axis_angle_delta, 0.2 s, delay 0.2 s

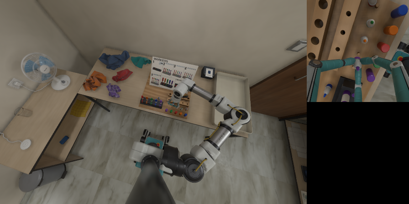R 483 -67 82, 1 0 -100, -99 14 -1, 11, tips 0 -12 198, 10 6 198, -10 7 199. Base. Camera 114 10 999, 34 11 -93, 29 -96 0

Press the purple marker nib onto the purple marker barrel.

position: -0.6 5.8 6.5; rotation: 0.01 0.03 1.00 5.2; gripper: 1.1; thumb: 0.0 1.8 -0.6; index: -2.3 -1.4 -1.1; middle: 2.4 -1.5 -1.2
base: 0.0 0.0 0.0
